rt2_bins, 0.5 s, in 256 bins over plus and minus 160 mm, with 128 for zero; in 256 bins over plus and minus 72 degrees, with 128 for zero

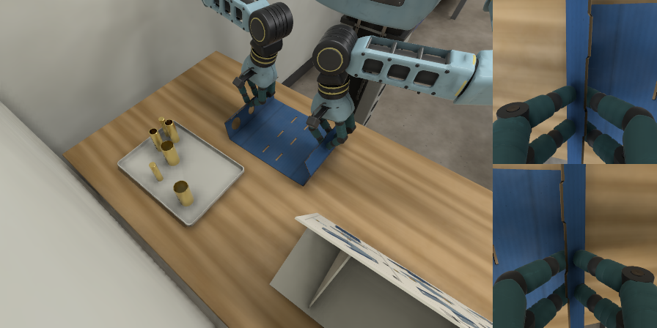R 405 -113 86, 0 -21 -98, -1 -98 21, 0, tips 19 -8 130, 19 6 129, -19 6 129, -19 -8 131. L 404 124 84, 0 21 -98, 0 -98 -21, 0, tips 19 8 130, 19 -6 130, -19 -6 129, -19 7 131. Base. Camera 840 243 594, -41 -38 -83, -63 77 -3

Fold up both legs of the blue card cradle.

0 128 128 128 128 128 128 232 128 114 133 128 144 132 128 143 132 128 107 136 128 128 128 128 128 128 232 128 142 132 128 111 133 128 110 133 128 150 137 128 128 128
